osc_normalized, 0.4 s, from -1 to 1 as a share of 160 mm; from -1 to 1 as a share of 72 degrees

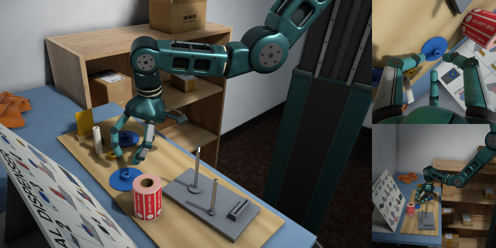R 440 -329 924, 51 0 -86, 86 7 51, 43, tips 0 -30 153, 25 15 153, -26 15 153. Camera 827 84 1344, -72 -48 -51, -57 82 4

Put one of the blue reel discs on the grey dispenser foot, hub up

[0.045, 0.008, 0.003, -0.083, 0.082, 0.202, 0.42, 0.000, 0.000, 0.000, 0.000, 0.000, 0.000, 0.000, 0.000, 0.000]
